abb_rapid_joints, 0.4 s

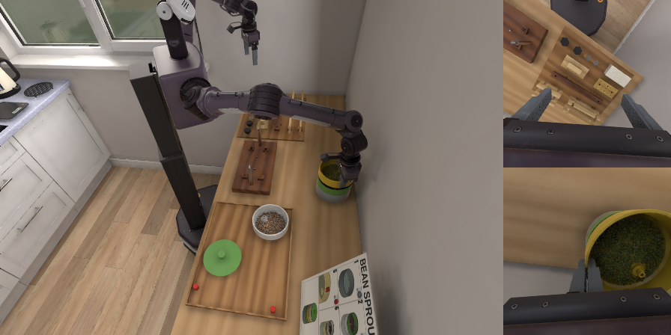R joints -55 129 17 63 -58 38 116, 509 -568 126, 0 0 -100, 28 96 0, 2. L joints 156 28 -118 113 -76 54 167, 384 108 373, 0 0 -100, 0 100 0, 110. Torso joints 765. Base. Camera 10 -1100 956, 18 66 -73, 94 -33 -7
T_ROB_R: MoveAbsJ [-54.6,129.4,16.9,63.4,-57.9,38.2,116.2], vmax, fine, tool0;
T_ROB_R: g_MoveTo 2.4;
T_ROB_L: MoveAbsJ [155.5,28.1,-117.7,112.8,-76.2,54.2,167.0], vmax, fine, tool0;
T_ROB_L: g_MoveTo 110.0;
Set_torso [764.5];
Set_base [0.0,0.0,0.0];

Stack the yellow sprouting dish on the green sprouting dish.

T_ROB_R: MoveAbsJ [-55.7,129.1,17.3,63.3,-57.0,37.9,116.6], vmax, fine, tool0;
T_ROB_R: g_MoveTo 0.0;
Set_base [0.1,0.1,0.0];
